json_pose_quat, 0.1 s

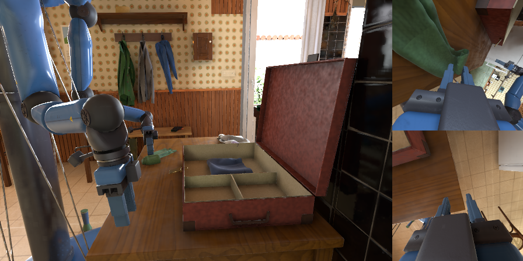R 382 -461 100, 9 -1 -100, -5 -100 0, 40. L 348 116 42, 19 -79 -59, 14 -57 81, 22. Base. Camera 518 -887 388, 5 97 -24, 100 -6 -2
{"right": {"position": [0.382, -0.461, 0.100], "rotation": [0.002, 0.999, -0.027, 0.046], "gripper": 0.040}, "left": {"position": [0.348, 0.116, 0.042], "rotation": [0.449, 0.886, 0.105, 0.051], "gripper": 0.022}, "base": [0.000, 0.000, 0.000]}

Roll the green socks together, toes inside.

{"right": {"position": [0.381, -0.461, 0.100]}, "left": {"position": [0.348, 0.112, 0.051], "rotation": [0.389, 0.914, 0.107, 0.046], "gripper": 0.032}}
